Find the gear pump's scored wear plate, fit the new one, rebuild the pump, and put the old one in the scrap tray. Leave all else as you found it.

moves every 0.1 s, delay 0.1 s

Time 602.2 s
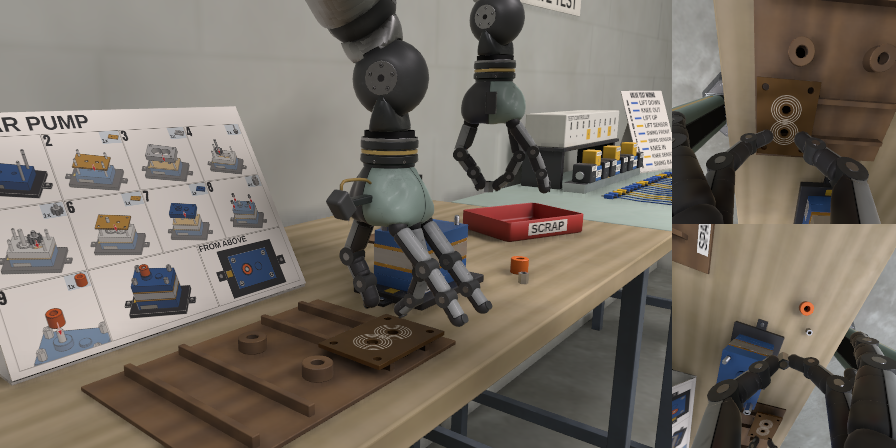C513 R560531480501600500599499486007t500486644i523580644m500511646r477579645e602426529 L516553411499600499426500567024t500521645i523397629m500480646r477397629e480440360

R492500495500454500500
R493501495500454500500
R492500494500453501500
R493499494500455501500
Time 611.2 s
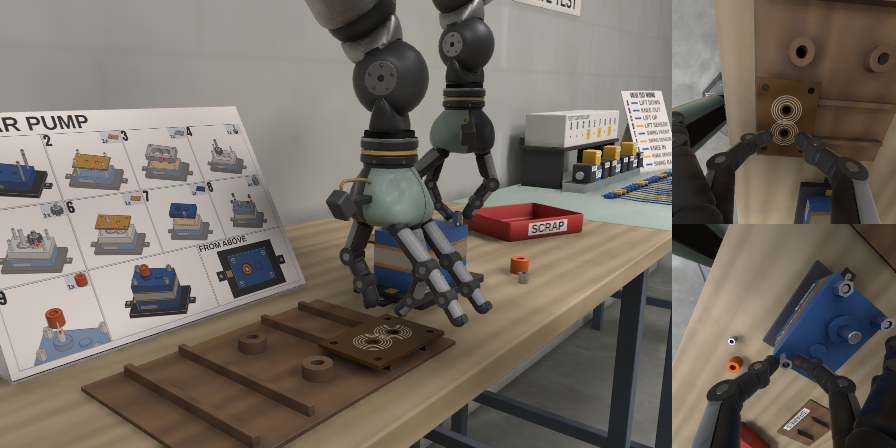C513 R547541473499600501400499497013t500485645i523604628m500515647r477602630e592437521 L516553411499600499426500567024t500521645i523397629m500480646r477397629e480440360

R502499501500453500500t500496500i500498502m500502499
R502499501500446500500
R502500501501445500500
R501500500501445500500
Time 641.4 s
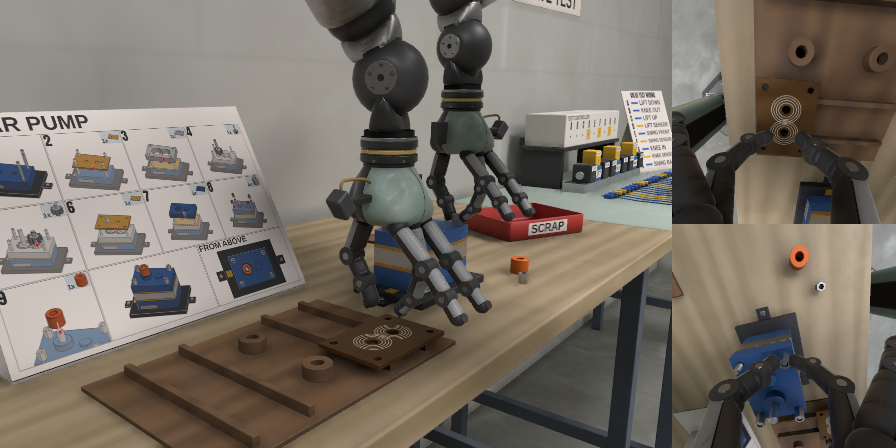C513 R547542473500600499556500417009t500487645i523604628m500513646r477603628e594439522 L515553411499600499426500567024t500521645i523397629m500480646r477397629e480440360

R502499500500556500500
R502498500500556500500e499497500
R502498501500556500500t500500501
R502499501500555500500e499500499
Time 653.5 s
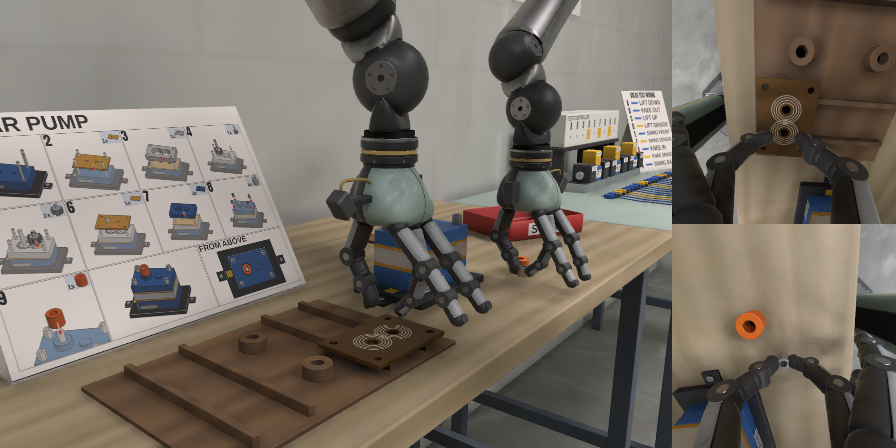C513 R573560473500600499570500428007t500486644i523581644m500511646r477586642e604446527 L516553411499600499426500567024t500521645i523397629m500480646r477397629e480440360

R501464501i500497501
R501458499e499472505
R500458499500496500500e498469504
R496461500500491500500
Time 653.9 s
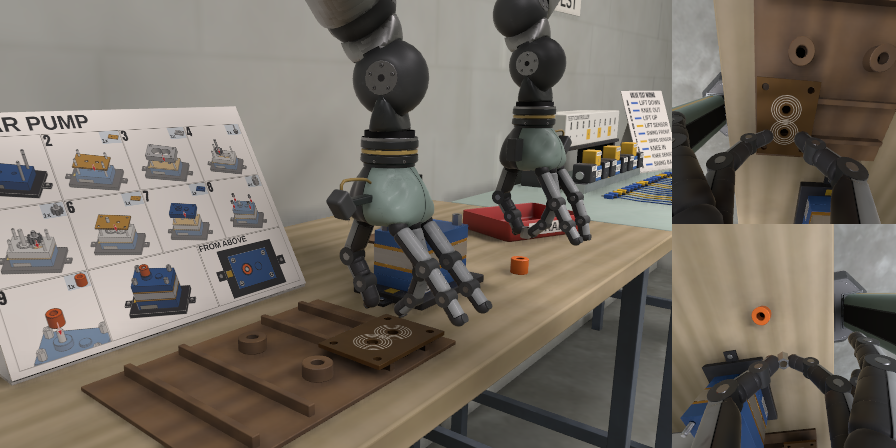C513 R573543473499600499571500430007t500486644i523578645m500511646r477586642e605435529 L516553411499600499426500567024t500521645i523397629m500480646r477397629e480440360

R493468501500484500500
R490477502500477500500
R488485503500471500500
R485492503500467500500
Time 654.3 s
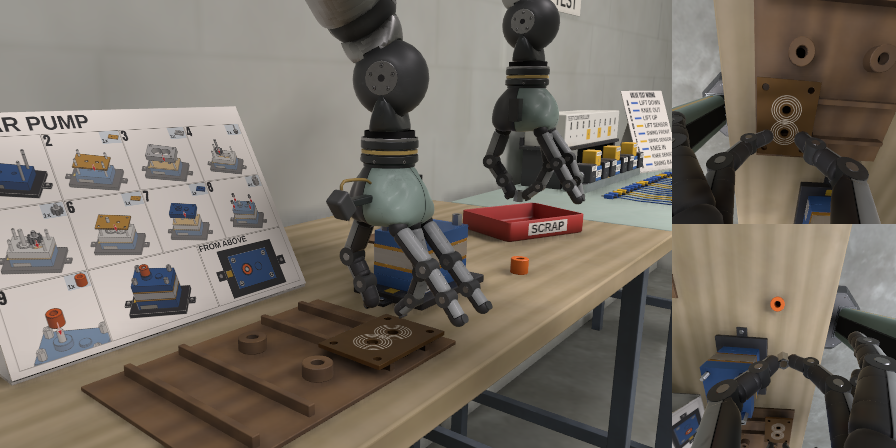C513 R569532474500600499590500457007t500486644i523578645m500511646r477586642e604426529 L516553411499600499426500567024t500521645i523397629m500480646r477397629e480440360

R484497503500464500500e489490494
R483499504500461500500e487489492
R482498505500460500500
R482499505500458500500
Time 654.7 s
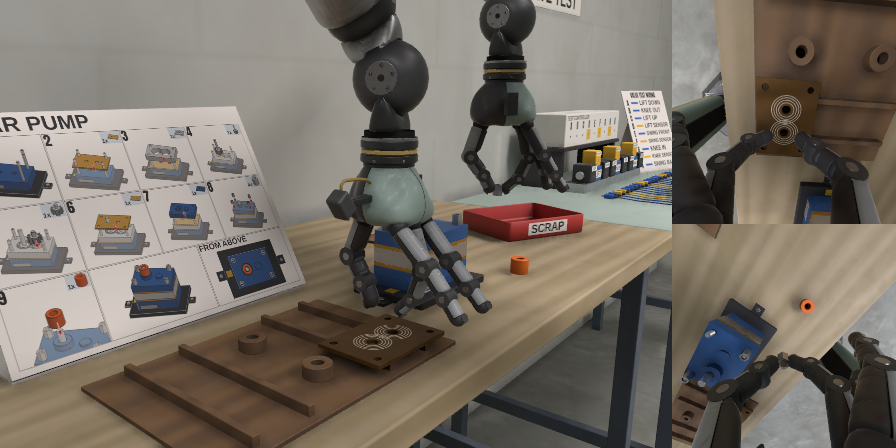C513 R561532476501600499599499514007t500486644i523578645m500511646r477586642e599421527 L516553411499600499426500567024t500521645i523397629m500480646r477397629e480440360

R482499506500457501500
R483499506500457501500
R483499506500457501500
R482499505500457500500e486488489
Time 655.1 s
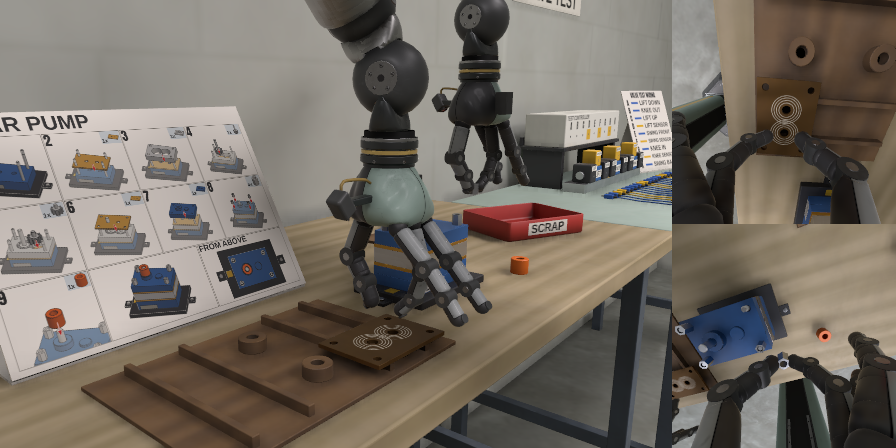C513 R553532479500600499571500571007t500486644i523578645m500511646r477586642e595418524 L516553411499600499426500567024t500521645i523397629m500480646r477397629e480440360

R482500505501457500500
R483500504501458501500
R484500504500459500500
R483500505500459500500
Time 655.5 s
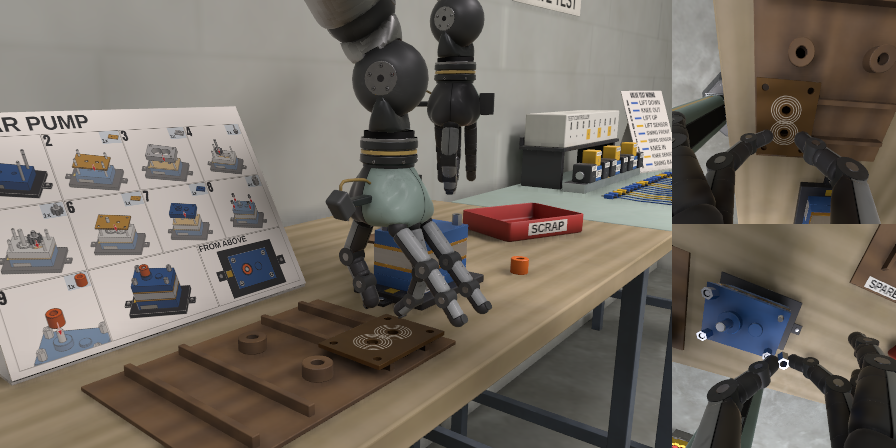C513 R546532481500600501521499598007t500486644i523578645m500511646r477587642e590414520 L515553411499600499426500567024t500521645i523397629m500480646r477397629e480440360

R484499505500462501500
R487499504500469501500
R490500503500475500500
R493500502500481500500
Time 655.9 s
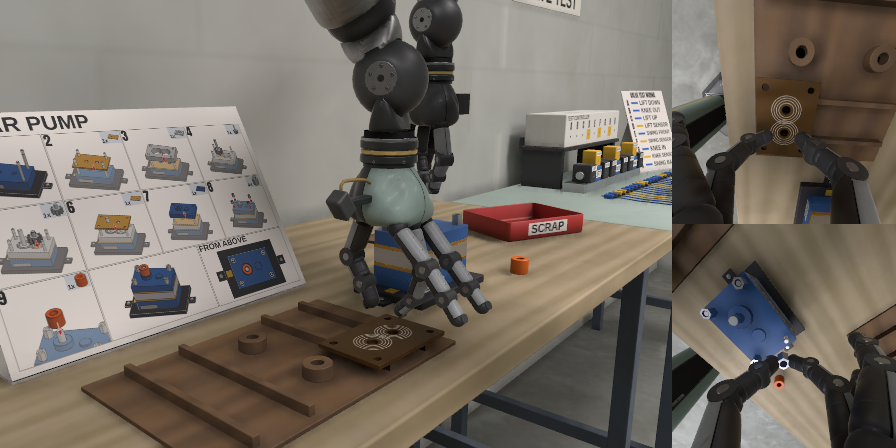C513 R538532484500600501469499595007t500486644i523578645m500511646r477587642e585411515 L516553411499600499426500567024t500521645i523397629m500480646r477397629e480440360

R496503501500487500500
R500507501500493500500
R501508501500497500500
R501506500
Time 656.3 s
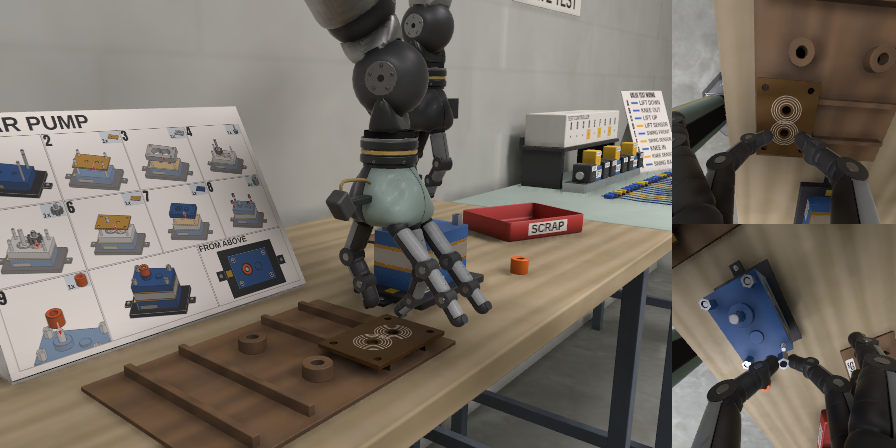C513 R536534484501600501453500588007t500486644i523578645m500511646r477587642e583411513 L516553411499600499426500567024t500521645i523397629m500480646r477397629e480440360

R502504500
R502503500
hold
hold
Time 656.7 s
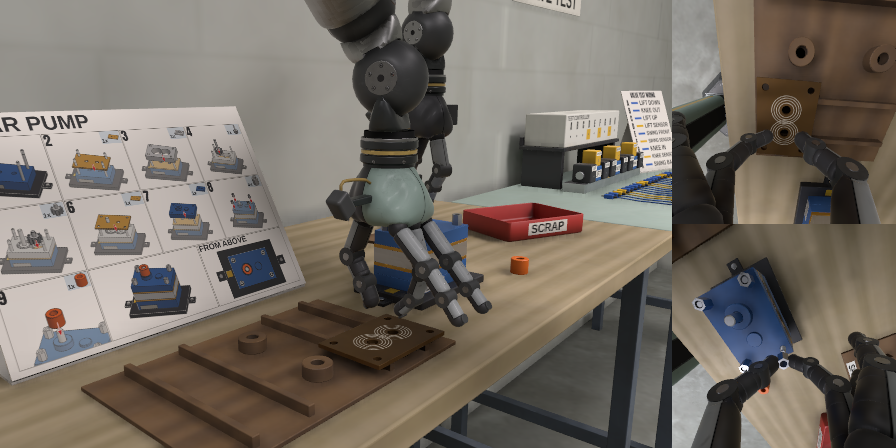C513 R536536484500600501453500588007t500486644i523578645m500511646r477587642e582413513 L516553411499600499426500567024t500521645i523397629m500480646r477397629e480440360

hold
Ri500509495r500503498
hold
Ri500509495r500503498
Ri500509495r500503498
Ri500509494r500503498
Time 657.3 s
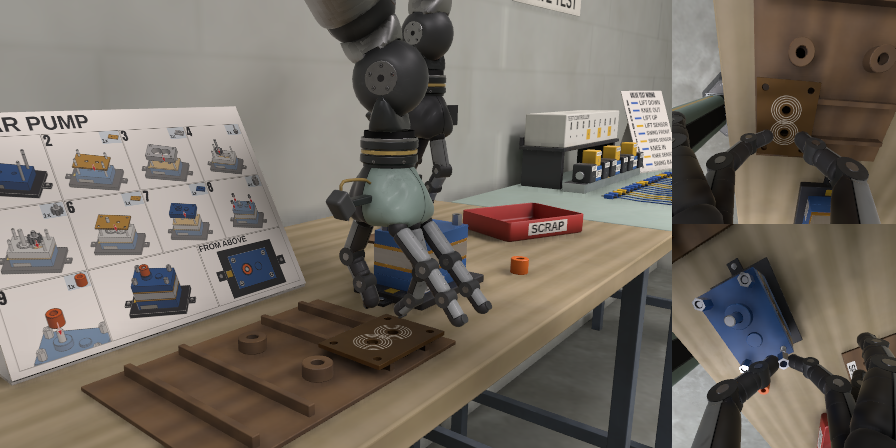C513 R536536484500600501453500588007t500486644i523588640m500511646r477588641e582413513 L516553411499600499426500567024t500521645i523397629m500480646r477397629e480440360

Ri500508494r500503498
Ri500508494r500503498
Rr500503498
hold
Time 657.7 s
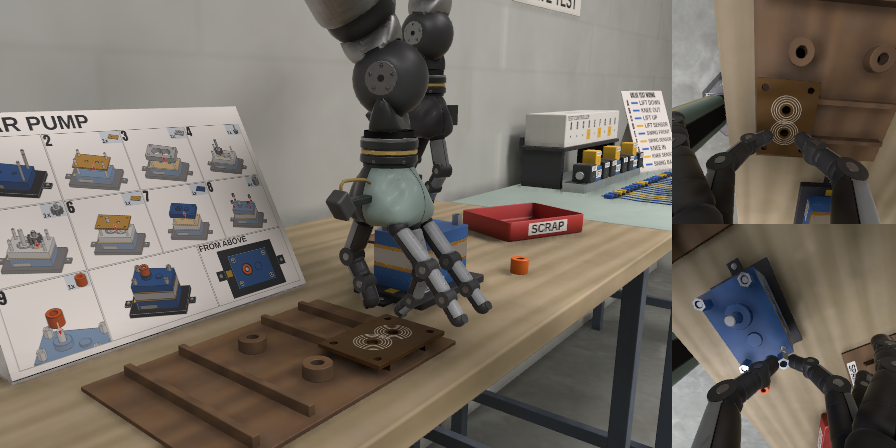C513 R536536484500600501453500588007t500486644i523598632m500511646r477591639e582413513 L516553411499600499426500567024t500521645i523397629m500480646r477397629e480440360

hold
R501503500
R501507499
R502507500
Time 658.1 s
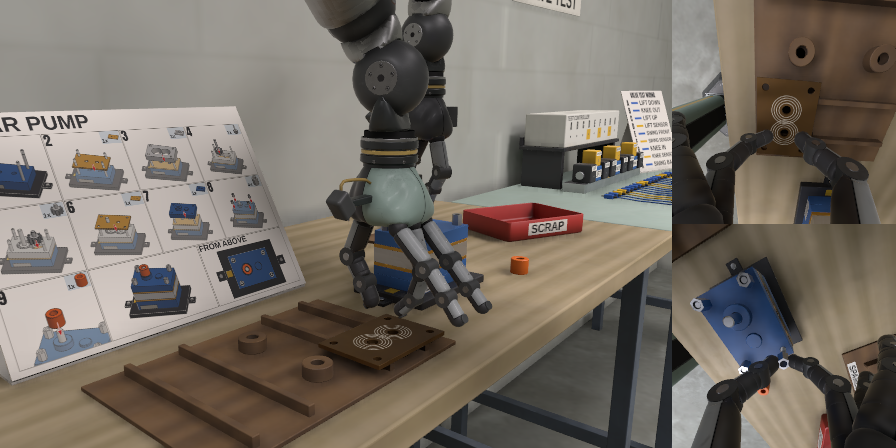C513 R536538484501600501453500588007t500486644i523600631m500511646r477592638e582414513 L516553411499600499426500567024t500521645i523397629m500480646r477397629e480440360

R502505501
R502503501
R502502500
hold
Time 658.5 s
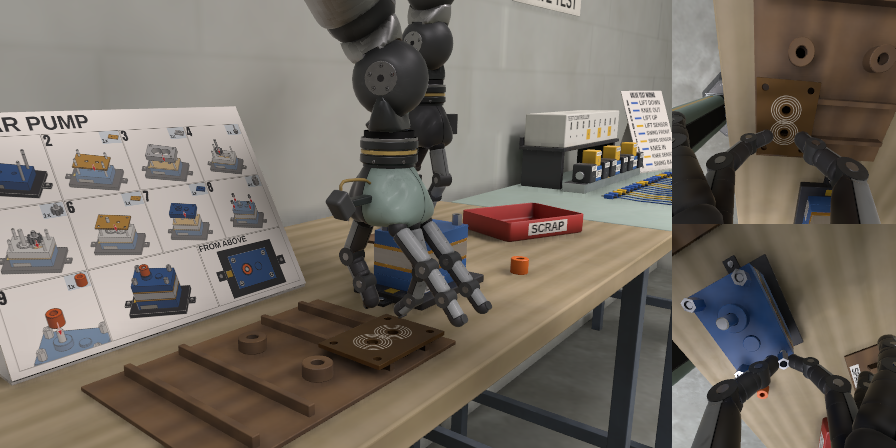C513 R536540484501600501453500588007t500486644i523600631m500511646r477592638e582415513 L516553411499600499426500567024t500521645i523397629m500480646r477397629e480440360

hold
hold
hold
hold
R501501500i500504497r500504497
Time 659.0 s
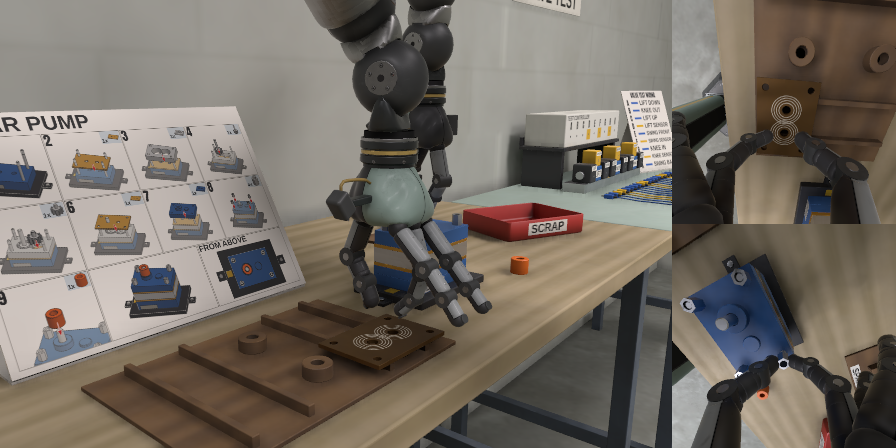C513 R536540484500600501453500588007t500486644i523600631m500511646r477592638e582415513 L516553411499600499426500567024t500521645i523397629m500480646r477397629e480440360

R501504500500501501500
R502503500500508501500
R502500500500519500500r500503497
R502500500499535500500i500501499r500503497
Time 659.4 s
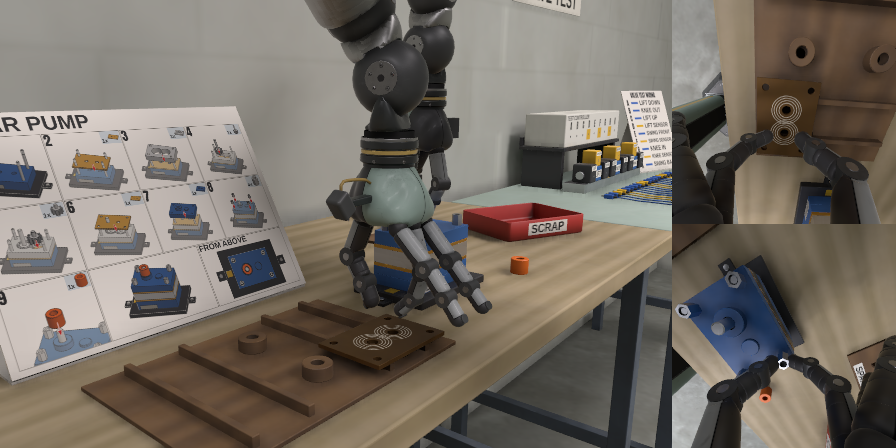C513 R536541484500600501465499594007t500486644i523604628m500511646r477596635e582417513 L516553411499600499426500567024t500521645i523397629m500480646r477397629e480440360

R502500500499548500500i500502498r500504497
R503500500500553500500e506514507
R503500500500554500500
R503500500500554500500
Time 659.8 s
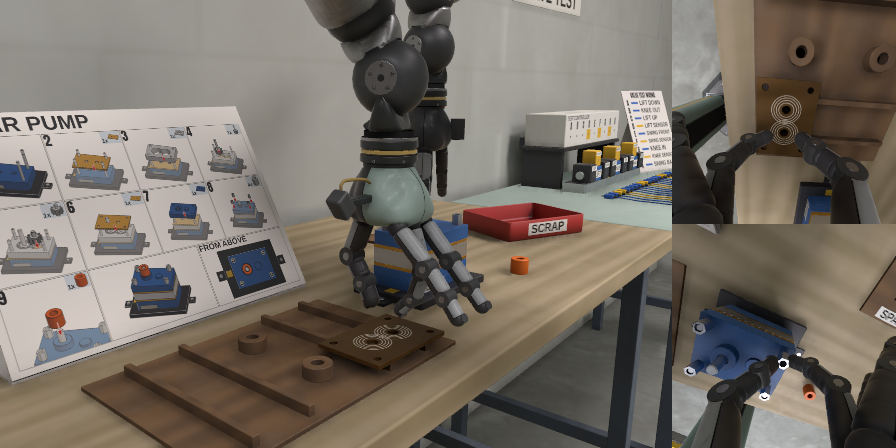C513 R537541484500600500540500592007t500486644i523605627m500511646r477598633e585423517 L515553411499600499426500567024t500521645i523397629m500480646r477397629e480439360

R503499499500555500500
R503499499500554500500
R503499499499554500500
R503499499499555500500
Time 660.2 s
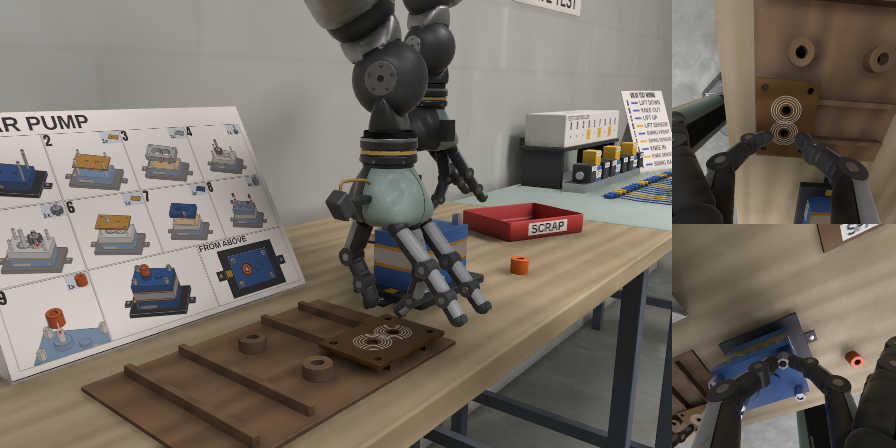C513 R537541483500600499595500532007t500485644i523605627m500510646r477599633e589431520 L515553411499600499426500567024t500521645i523397629m500480646r477397629e480439360

R502499500500555500500e504514502
R502499500500554500500
R502499500500555500500
R502499499500554500500
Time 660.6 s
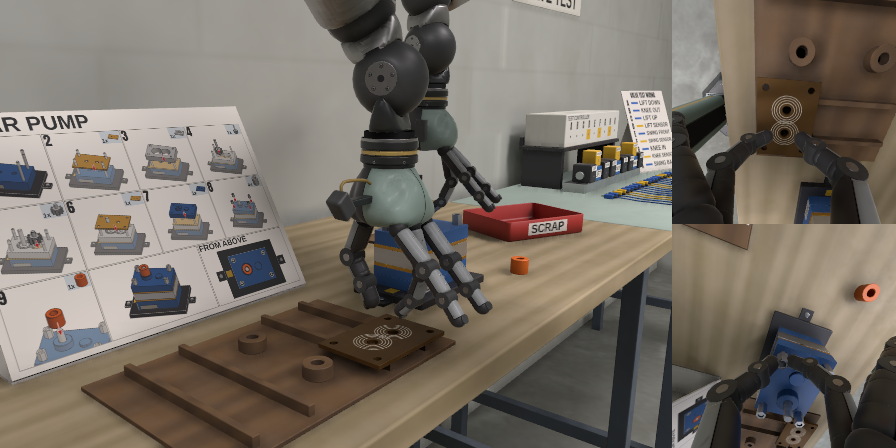C513 R537541483500600499587500452007t500485645i523605627m500510646r477599633e592437521 L516553411499600499426500567024t500521645i523397629m500480646r477397629e480440360

R502499499500555500500
R502499499500554500500e500504499
R502499499500554500500e499500499
R502499500500554500500e501502500
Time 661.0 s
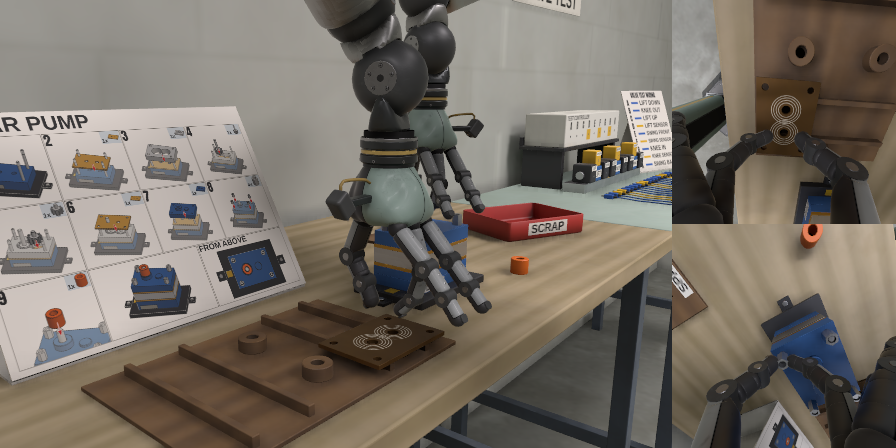C513 R536541482499600500522500402007t500485645i523605627m500510646r477599633e592441521 L515553411499600499426500567024t500521645i523397629m500480646r477397629e480440360

R502499500499554500500e500500500
R502499500500554500500e500499500
R502499500500554500500e498497499
R502499500500555500500
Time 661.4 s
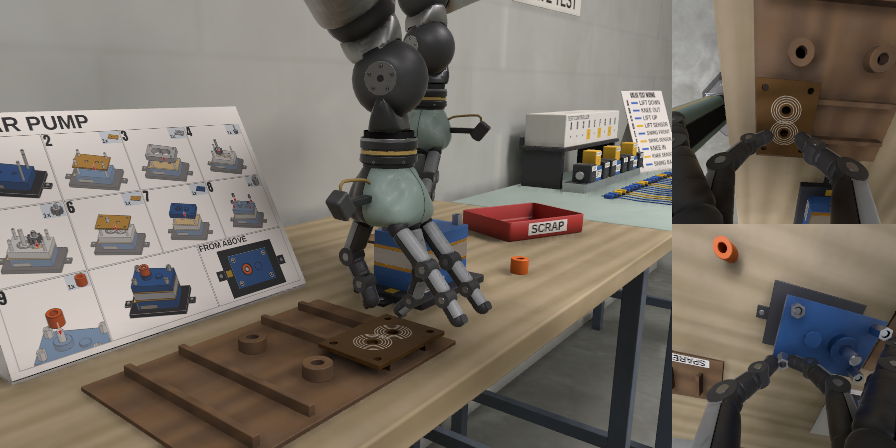C513 R535541483499600500443499418007t500485644i523605627m500510646r477599633e592441521 L515553411499600499426500567024t500521645i523397629m500480646r477397629e480440360

R501499500500554500500e499501499
R502500500499555500500e498499499
R502500500500552500500e496496498
R502499500500539500500
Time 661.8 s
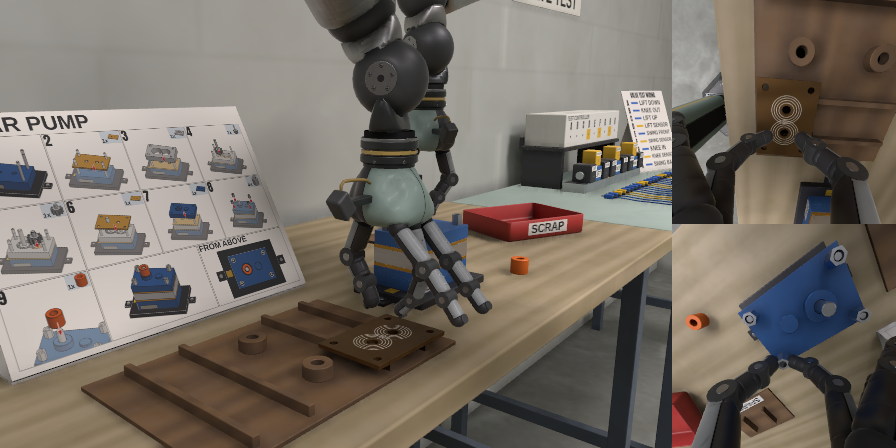C513 R535541484499600501401499485007t500486644i523605627m500511646r477599633e592441520 L516553411499600499426500567024t500521645i523397629m500480646r477397629e480440360

R502499500500524500500e500500500
R502499500500512500500
hold
hold
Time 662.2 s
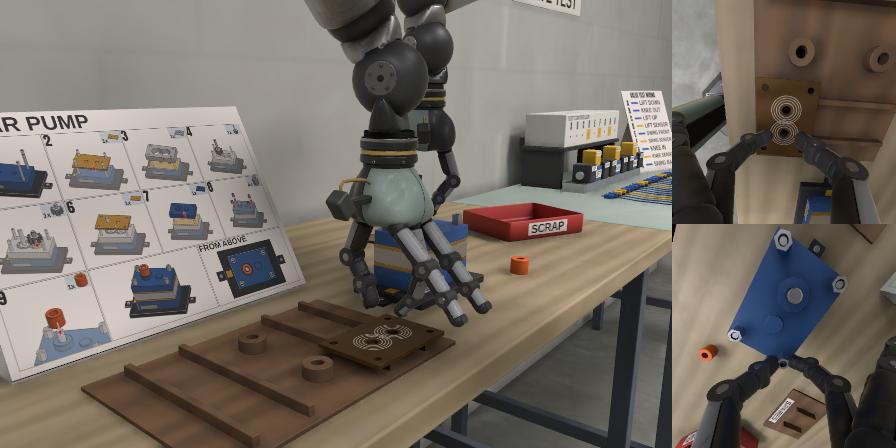C513 R535541484500600501400500509007t500486644i523605627m500511646r477599633e592441520 L516553411499600499426500567024t500521645i523397629m500480646r477397629e480440360

R503498500t500511495m500483492r500503498
R504498500t500504499m500494498r500501499
Rt500499500m500499500r500499500
R504499500500498500500m500499500r500499501
R503499500500493500500t500498500m500499499r500498502
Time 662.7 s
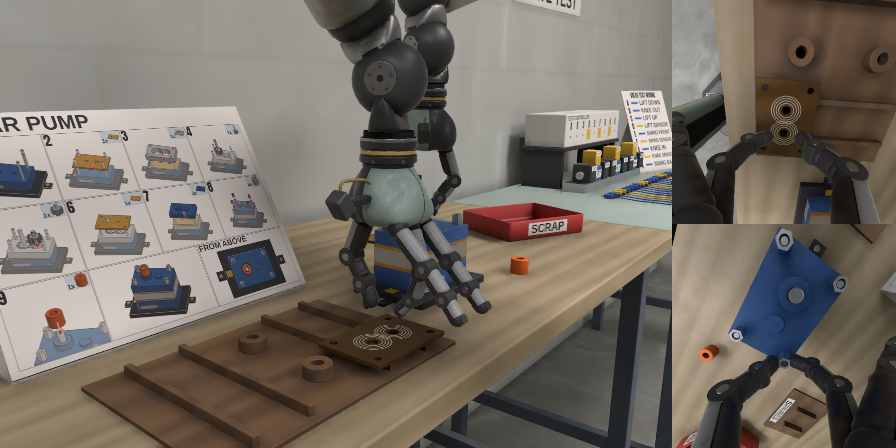C513 R536541484500600501400500508010t500485644i523605627m500514647r477599632e592441521 L515553411499600499426500567024t500521645i523397629m500480646r477397629e480440360

R502499500500485500500t500498500m500499499
R502499499500469500500t500496500m500500499r500499500
R502499499500453500500t500495500i500499501m500504499r500502498e496488499
R502499499500445500500r500504497
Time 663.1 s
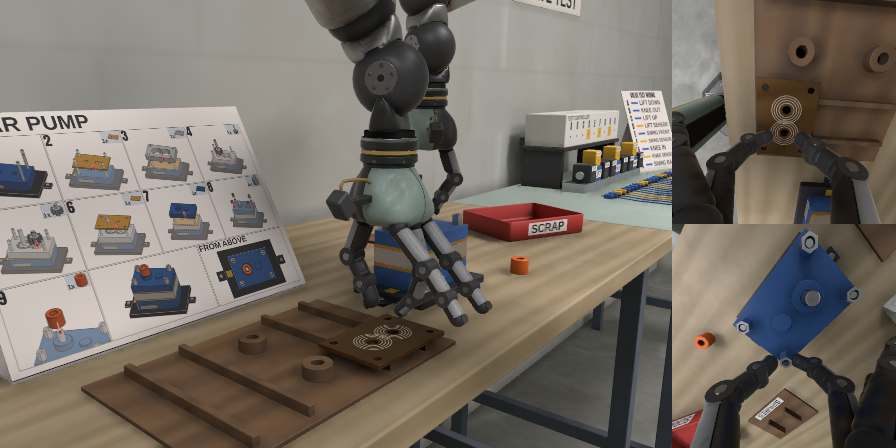C513 R536541484499600501404500473016t500483644i523605627m500516647r477597634e591437521 L516553411499600499426500567024t500521645i523397629m500480646r477397629e480440360

R501499500500446500500i500498502m500503499r500504497e493485497
R501499501500446500500m500501500r500504496
R501499501500446500500r500503497
R501500501500444500500r500503497e492485495
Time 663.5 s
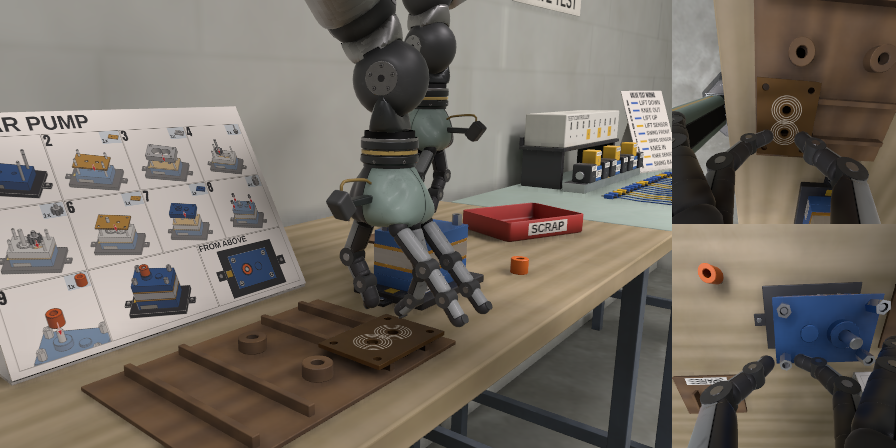C513 R536541483499600500455500411022t500480644i523603628m500519646r477599632e589431520 L516553411499600499426500567024t500521645i523397629m500480646r477397629e480440360

R500500500500445501500r500503498
R500499500500445501500
R501498500500446500500r500504497e492484494
R501498500500446500500
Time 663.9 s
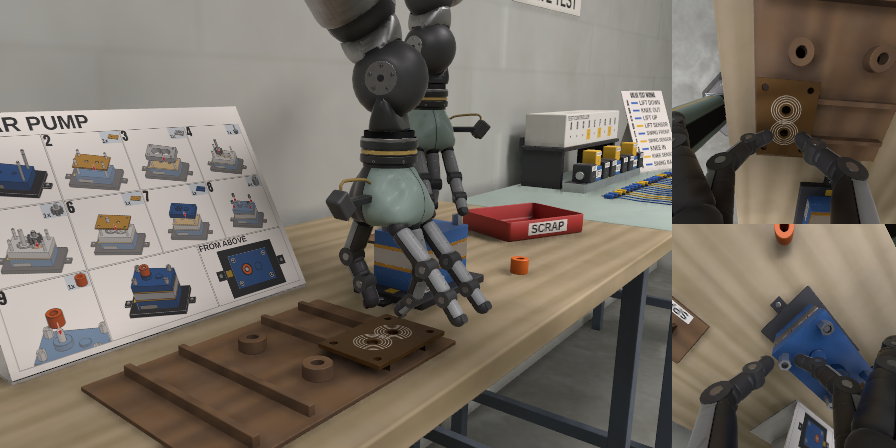C513 R536541483499600499537500407022t500479644i523603629m500519646r477601631e586424517 L516553411499600499426500567024t500521645i523397629m500480646r477397629e480440360

R501499500501446500500
R501499499501446500500
R501499500500445500500e497495497
R502500499500446500500e500503500
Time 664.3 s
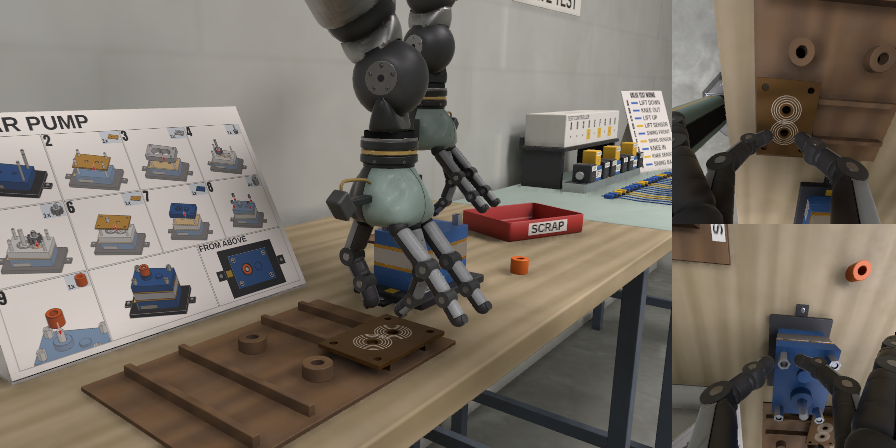C513 R536541483500600500594500465022t500479644i523603629m500519646r477601630e583419515 L516553411499600499426500567024t500521645i523397629m500480646r477397629e480440360

R502500500500445500500e500504500
R502499499500445500500r500502498e498500498
R502499499500445501500e500501500
R501500499500444501500e499501499
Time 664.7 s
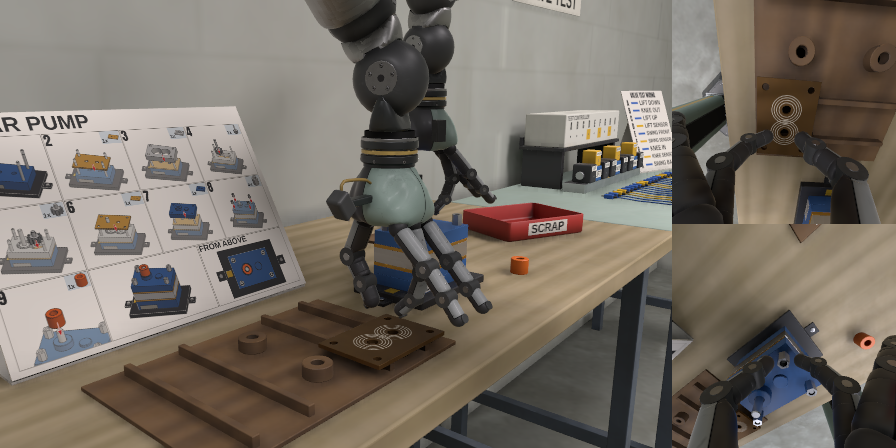C513 R537541483500600500588500547022t500479644i523603629m500519646r477601631e583419515 L516553411499600499426500567024t500521645i523397629m500480646r477397629e480440360

R502500500500446500500e499501499
R502499500500445500500e499501499
R502499500500446500500e499499499
R502499500500445501500
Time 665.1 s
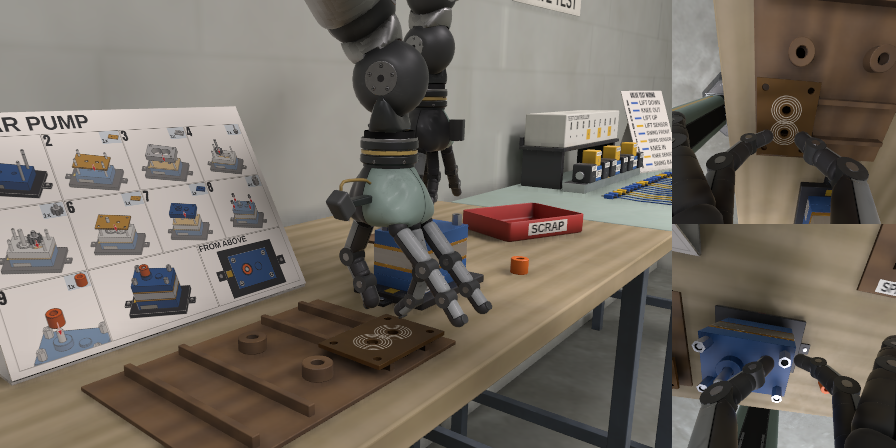C513 R537541483500600500525500597022t500479644i523603629m500519646r477601631e583419514 L516553411499600499426500567024t500521645i523397629m500480646r477397629e480440360

R502499499500448501500
R502499499501462500500
R501499500501479500500
R501499501500491500500
